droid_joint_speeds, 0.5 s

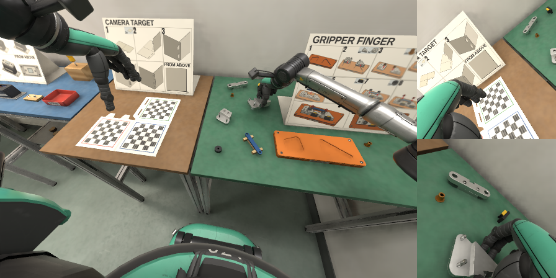R joints 80 30 -74 75 -130 62 -139, 673 -122 28, 0 0 -100, 99 11 0, 29, tips 14 25 124, 24 71 126, 6 66 124, -9 40 60, -21 40 54. L joints 42 61 1 138 68 -110 43, 396 270 232, 0 0 -100, -100 0 0, 96, tips 15 12 123, 21 -106 124, 4 -106 125, -13 -107 122, -28 -104 102. Torso joints 230. Base. Camera 140 14 422, 59 12 -80, 17 -99 -2

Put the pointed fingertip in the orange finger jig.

[0.05, 0.01, 0.02, 0.03, 0.04, 0.06, -0.01, 0.86, -0.001, -0.002, 0.000, 0.000, 0.000, 0.000, 0.000, 0.000, 0.000, 0.000, 0.002, -0.005, -0.001, 0.003, -0.005, 0.00, 0.00, 0.00, 0.00, 0.00, 0.00, 0.00, 0.00, 0.000, 0.000, 0.000, 0.000, 0.000, 0.000, 0.000, 0.000, 0.000, 0.000, 0.000, 0.000, 0.000, 0.000, 0.000, 0.000, 0.000, 0.000, 0.000]
